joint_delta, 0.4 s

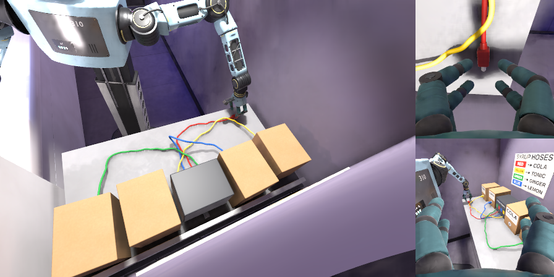R joints 16 35 18 123 -53 89 -127, 353 -165 1307, -4 100 -7, 100 4 -2, 112, tips 19 -66 131, 19 66 131, -19 66 131, -19 -66 131. L joints 60 121 -113 93 93 -37 -5, 98 682 911, -4 19 -98, -92 -39 -4, 34, tips 18 26 131, 19 -24 130, -19 -25 130, -19 25 130. Torso joints 812. Base. Camera 758 385 1689, -51 13 -85, 4 99 13

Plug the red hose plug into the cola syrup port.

R499499501500500501499500 L544415420399599509426502t500500501i500499501m500499501r500501501 B500500500
